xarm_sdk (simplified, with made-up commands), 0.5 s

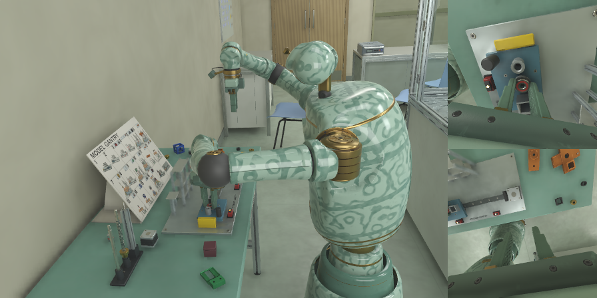R 441 -291 298, 0 1 -100, 1 -100 -1, 36. L 500 42 52, 0 0 -100, 92 -38 0, 24. Base. Camera 234 1140 704, 17 -91 -37, -99 -15 -8
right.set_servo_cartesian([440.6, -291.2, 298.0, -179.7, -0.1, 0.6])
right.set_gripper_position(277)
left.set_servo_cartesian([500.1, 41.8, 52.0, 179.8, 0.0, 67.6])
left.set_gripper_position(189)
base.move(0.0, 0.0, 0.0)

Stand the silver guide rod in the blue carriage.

right.set_servo_cartesian([440.8, -291.3, 298.0, -179.7, -0.1, 0.6])
left.set_servo_cartesian([499.9, 42.5, 52.1, 180.2, 0.1, 67.6])
left.set_gripper_position(266)
